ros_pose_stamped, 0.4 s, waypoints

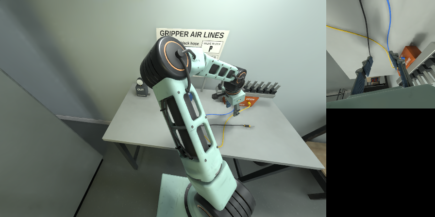R 490 -201 121, 18 -42 -89, 94 34 3, 60. Base. Camera -2 146 607, 67 10 -74, 14 -99 0
pose: {position: {x: 0.4901, y: -0.2012, z: 0.1206}, orientation: {x: 0.559, y: 0.795, z: -0.126, w: 0.201}}
gripper: {position: 0.0598}
base: {forward: 0.0000, left: 0.0000, turn_left: 0.000}

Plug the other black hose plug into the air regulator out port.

pose: {position: {x: 0.4622, y: -0.3159, z: 0.0822}, orientation: {x: 0.691, y: 0.683, z: -0.162, w: 0.175}}
base: {forward: 0.0001, left: 0.0000, turn_left: 0.000}
